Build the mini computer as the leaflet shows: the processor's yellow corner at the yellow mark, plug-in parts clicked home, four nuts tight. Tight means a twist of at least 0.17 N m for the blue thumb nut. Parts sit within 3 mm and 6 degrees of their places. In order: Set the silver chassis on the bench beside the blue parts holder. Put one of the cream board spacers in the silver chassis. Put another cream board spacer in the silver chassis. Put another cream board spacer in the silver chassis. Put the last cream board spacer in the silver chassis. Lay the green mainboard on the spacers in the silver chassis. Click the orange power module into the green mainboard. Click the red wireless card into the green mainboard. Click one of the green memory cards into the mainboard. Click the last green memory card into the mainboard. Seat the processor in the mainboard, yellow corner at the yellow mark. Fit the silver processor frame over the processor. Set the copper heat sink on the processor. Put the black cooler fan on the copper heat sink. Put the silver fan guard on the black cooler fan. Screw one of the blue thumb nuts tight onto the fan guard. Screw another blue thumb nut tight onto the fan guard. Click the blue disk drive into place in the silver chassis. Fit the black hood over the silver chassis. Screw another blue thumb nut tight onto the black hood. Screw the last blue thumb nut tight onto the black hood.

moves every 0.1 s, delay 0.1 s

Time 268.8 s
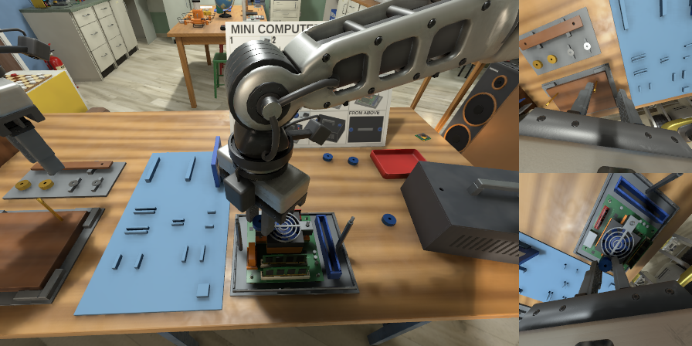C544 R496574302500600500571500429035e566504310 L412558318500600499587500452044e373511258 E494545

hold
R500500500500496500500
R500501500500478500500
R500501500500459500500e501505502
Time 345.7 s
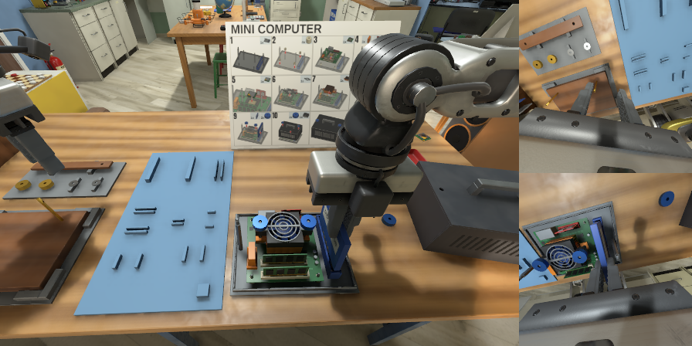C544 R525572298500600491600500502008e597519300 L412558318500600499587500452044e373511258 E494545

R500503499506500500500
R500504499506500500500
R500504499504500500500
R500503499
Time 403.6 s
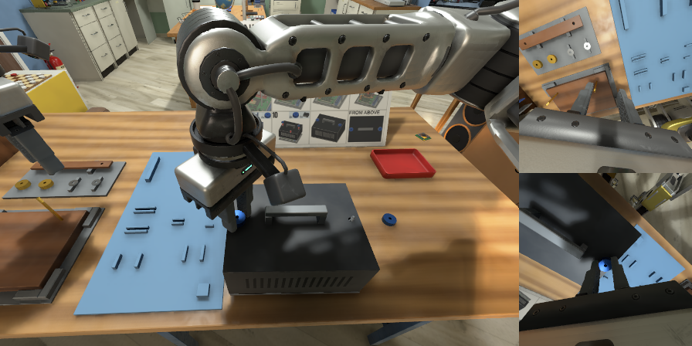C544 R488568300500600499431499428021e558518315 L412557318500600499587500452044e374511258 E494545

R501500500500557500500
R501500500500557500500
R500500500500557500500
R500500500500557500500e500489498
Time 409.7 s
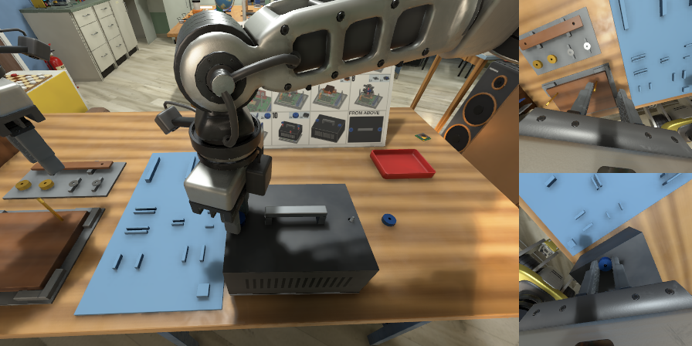C544 R487569300500600500539500592023e558505312 L412558318500600500587500452044e373511258 E494545

R500500501500554500500
R500500501501553500500
R501500500500553500500e498484493
R501500500500554500500
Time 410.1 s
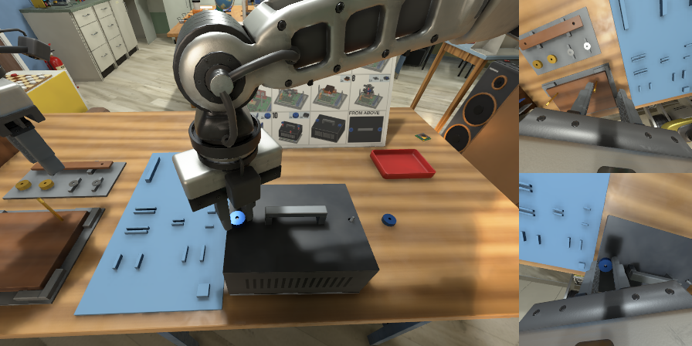C544 R487569300500600501592500539023e558500310 L412558318500600499587500452044e373511258 E494545

R500500500500554499500
R500500500500553499500
R500500500500553500500
R500500500500554500500
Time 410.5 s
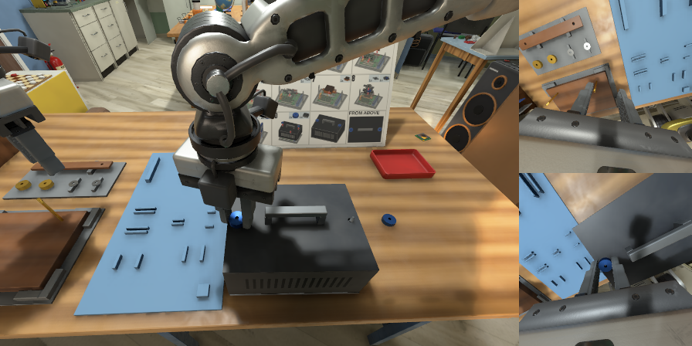C544 R488569300501600500593499464023e556494307 L412558318500600499587500452044e373511258 E494545

R500500499500542500500
R500500500500521500500
hold
hold
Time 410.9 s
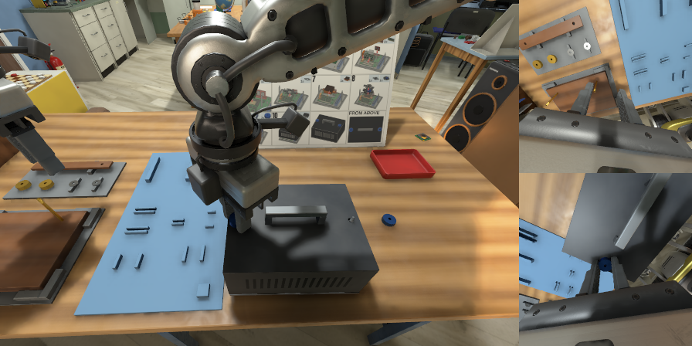C544 R488569300500600500566500425021e555490305 L412558318500600499587500452044e373511258 E494545

hold
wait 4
R501501501500522500500
R501501501500540500500
R500501500500532500500
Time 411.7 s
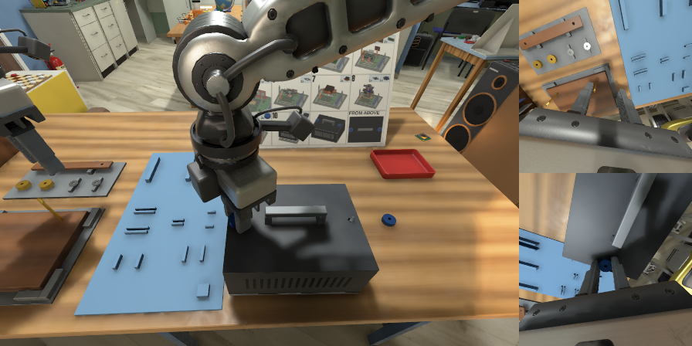C544 R488569300500600500550500413022e555489304 L412558318500600499587500452044e373511258 E494545

hold
R499500500500503500500
hold
R500500500500501500514
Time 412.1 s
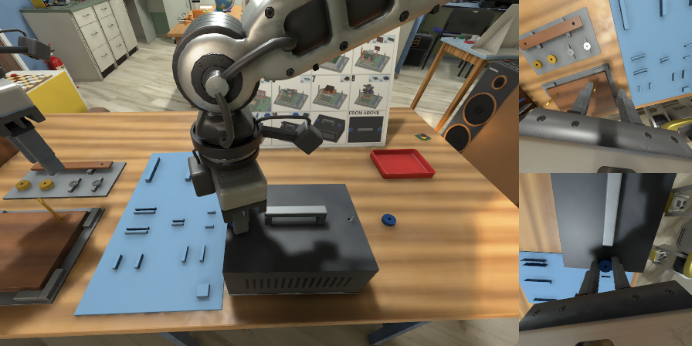C544 R488569300501600500533500405022e554487303 L412558318500600499587500452044e373511258 E494545

R500500500500500500508
hold
hold
R500499500
R500491500500499500500
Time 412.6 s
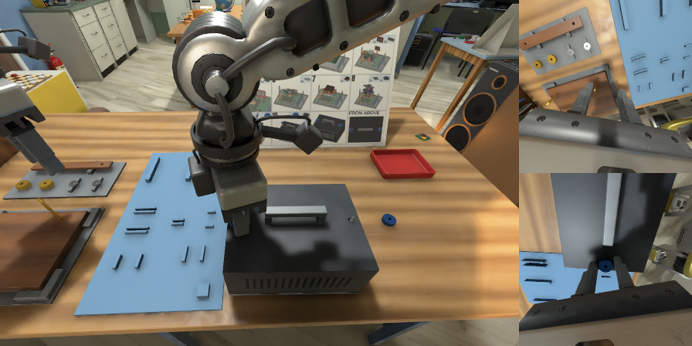C544 R488569300501600500533500405030e554487303 L412558318500600499587500452044e373511258 E494545

R501481501500496500507
R507471504500486500500
R514467507500475500500
R520472509500463500500
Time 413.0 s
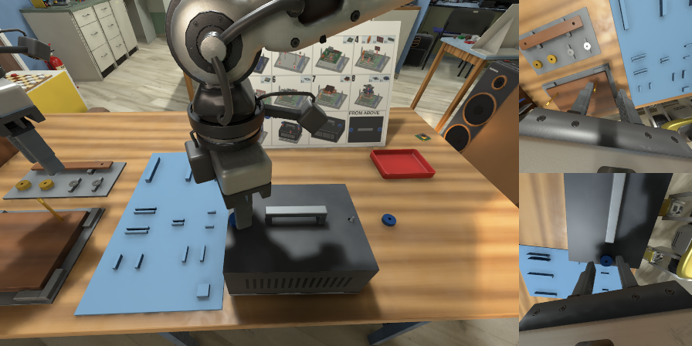C544 R489562301500600500541500409037e558485301 L412558318500600499587500452044e374511258 E494545

R523481510500455500500
R524490510500452500500
R524495509500452499500
R525499508500452499500e524515501
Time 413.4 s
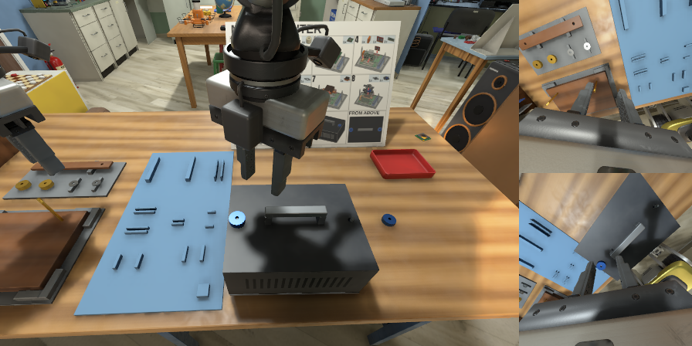C544 R498552305500600500586500449037e570490302 L412558318500600499587500452044e373512258 E494545

R525501508500452500500e524515499
R525503508500451500500
R524504507500451500500
R524506507500452500500
